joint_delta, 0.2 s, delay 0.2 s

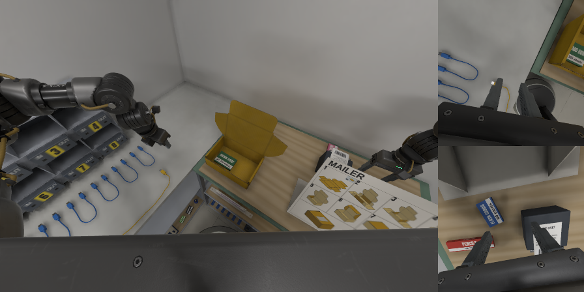R joints 115 83 -134 93 -71 2 -49, 360 -633 160, -1 0 -100, 52 85 0, 75. L joints 93 39 -101 118 -73 -13 -38, 500 227 206, 21 -9 -97, -43 -90 0, 32. Torso joints 829. Base. Head -1 54. Camera 123 -2 714, 58 -1 -81, -2 -100 0

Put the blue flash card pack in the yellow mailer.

R443537473411580516267500 L500500500499500500499500 B500500500
